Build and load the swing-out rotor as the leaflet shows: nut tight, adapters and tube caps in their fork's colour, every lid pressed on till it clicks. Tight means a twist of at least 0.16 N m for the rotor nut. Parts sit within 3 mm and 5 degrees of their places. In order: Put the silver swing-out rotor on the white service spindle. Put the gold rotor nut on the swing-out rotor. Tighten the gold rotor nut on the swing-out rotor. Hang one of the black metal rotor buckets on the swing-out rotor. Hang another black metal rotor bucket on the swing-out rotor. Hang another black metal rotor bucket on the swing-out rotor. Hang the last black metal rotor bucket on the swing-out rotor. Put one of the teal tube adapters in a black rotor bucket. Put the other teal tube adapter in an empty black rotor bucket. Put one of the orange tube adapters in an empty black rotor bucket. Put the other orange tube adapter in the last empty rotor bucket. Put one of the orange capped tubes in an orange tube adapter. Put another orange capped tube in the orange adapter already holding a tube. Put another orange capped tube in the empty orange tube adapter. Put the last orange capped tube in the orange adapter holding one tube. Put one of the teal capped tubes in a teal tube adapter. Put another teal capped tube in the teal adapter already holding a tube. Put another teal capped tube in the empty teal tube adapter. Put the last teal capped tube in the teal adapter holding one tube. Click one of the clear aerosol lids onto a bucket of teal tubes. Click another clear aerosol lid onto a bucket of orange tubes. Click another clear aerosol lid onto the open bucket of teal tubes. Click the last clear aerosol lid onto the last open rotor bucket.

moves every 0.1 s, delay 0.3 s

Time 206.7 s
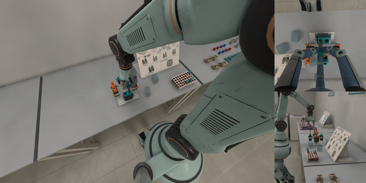C560 R488615325500600499401500514010t500488646i511507646m488507646e539506271

R500505500
R500506500
R500506500m515493492
R500506499500500499500
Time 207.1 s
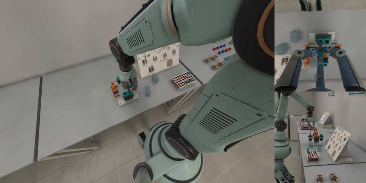C560 R488617325500600499401500514010t500488646i511507646m488507646e538506272

R500506499
R499505500
R499505501
R500505500
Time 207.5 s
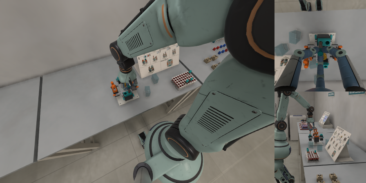C560 R488619325501600499401501514010t500488646i511507646m488508646e537506273

R501506500
R500506500501500500500
R500506500
R500505500
